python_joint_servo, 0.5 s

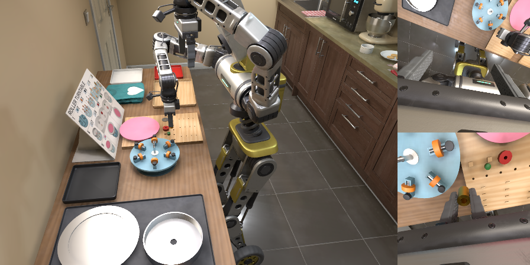R joints 103 31 -104 121 -83 78 -83, 336 -77 140, -1 0 -100, -14 -99 0, 22. L joints 167 24 -122 76 -27 115 -134, 307 151 548, 0 0 -100, 0 -100 0, 110. Torso joints 447. Base. Camera 506 1025 921, -21 -77 -60, -96 26 0
right.servo_j([1.802, 0.536, -1.819, 2.114, -1.457, 1.364, -1.457])
right.gripper.move(0.022)
left.servo_j([2.909, 0.422, -2.128, 1.329, -0.465, 2.005, -2.333])
left.gripper.move(0.110)
torso.move(0.447)
base.move(0.000, 0.000, 0.000)

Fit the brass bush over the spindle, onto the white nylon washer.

right.servo_j([1.777, 0.306, -1.762, 1.742, -1.393, 1.415, -1.594])
right.gripper.move(0.019)
